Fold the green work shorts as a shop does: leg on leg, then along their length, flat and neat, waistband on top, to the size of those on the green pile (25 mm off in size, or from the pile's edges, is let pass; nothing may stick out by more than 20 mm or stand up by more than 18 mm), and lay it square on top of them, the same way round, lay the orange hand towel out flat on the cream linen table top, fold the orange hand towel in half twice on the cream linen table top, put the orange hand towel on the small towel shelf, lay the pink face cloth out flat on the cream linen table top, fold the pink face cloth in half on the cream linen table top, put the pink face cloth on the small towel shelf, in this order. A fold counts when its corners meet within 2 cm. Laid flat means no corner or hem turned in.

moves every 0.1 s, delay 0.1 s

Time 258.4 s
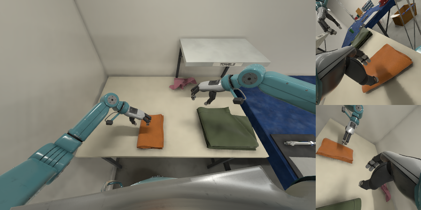C552 R555604339494600504416493554046t515516624i521577626m504577625e626553273 L478641327511599500401511501054t515488625i521418626m504419625e419592267 E492552

R500493500e499497499
R500495500e499501499 L500499500
R500498500
hold
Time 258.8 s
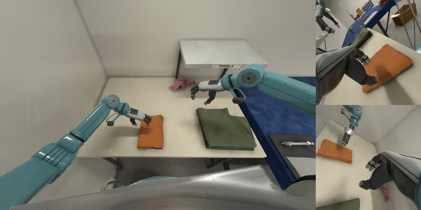C552 R555603340494600504416493554046t515516624i521577626m504577625e625555273 L478644328511599500401511501054t515488625i521418626m504419625e420592267 E492552

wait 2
L499500500
L497500500 B500499499
L496500500 B500497499
L495499499500499500500 B500496498
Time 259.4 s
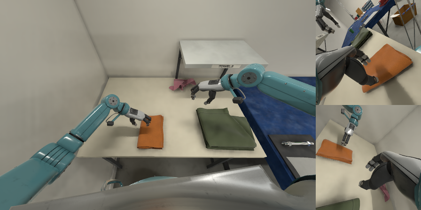C552 R555603340494600504416493554046t515516624i521577626m504577625e626555272 L478644328511599500401511501054t515488625i521418626m504419625e420592267 E492552

L493500499 B500495497
L491500499 B499494497
L490500499 B499493497
R500500500 L489499499500499500500 B499491496
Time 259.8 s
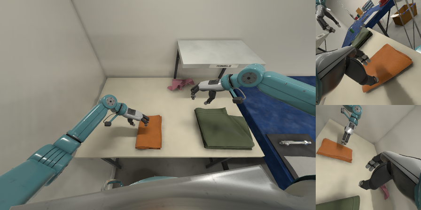C552 R555603340494600504416493554046t515516624i521577626m504577625e626555272 L475644327511599500401511500054t515488625i521418626m504419625e418592266 E492552

L487500499 B499490495
L486500498500499500500 B499490495
L484500497500499500500 B500489495
L483500497500498500500 B500488495
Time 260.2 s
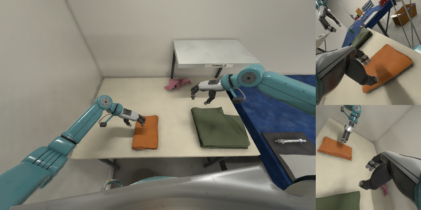C552 R554604340494600504416493554046t515516624i521577626m504577625e625555273 L469643327511599500401511499054t515488625i521418626m504419625e415592264 E492552

L482500498 B499487494
L481500498 B498487493
L480500497500499500500 B499486493
L479500496499498500500 B499485493
